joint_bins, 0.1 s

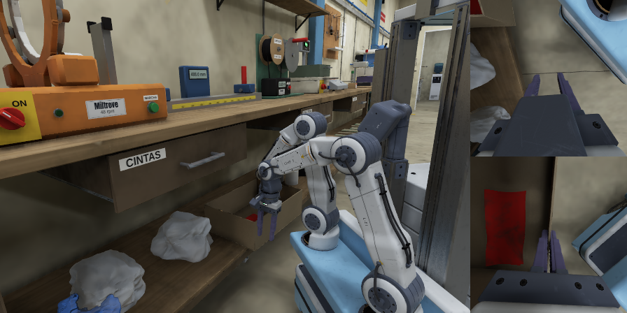R joints 55 3 139 -29 39 -74, 373 -449 110, -23 -20 -95, -66 75 0, 4. L joints -60 14 103 -2 57 -74, 489 -169 187, 6 -6 -100, -71 70 -9, 36. Torso joints 74. Camera 715 662 707, -15 -95 -26, -99 16 -3

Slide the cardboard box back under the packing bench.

129 129 126 128 128 127 12 128 128 128 128 128 128 116 128
